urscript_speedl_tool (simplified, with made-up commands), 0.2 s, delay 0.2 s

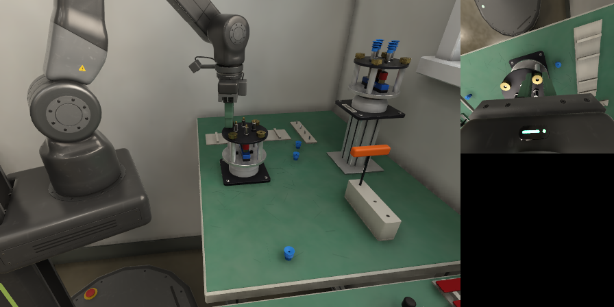R -5 295 675, -1 100 0, 7 0 100, 21. Base. Camera 1259, 0 51 86, 100 1 0

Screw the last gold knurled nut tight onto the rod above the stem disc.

speedl(in_tool([-0.002, 0.000, 0.002, 0.01, 0.00, 2.24]), a=5)
rq_move(255)
set_base([0.000, 0.000, 0.00])
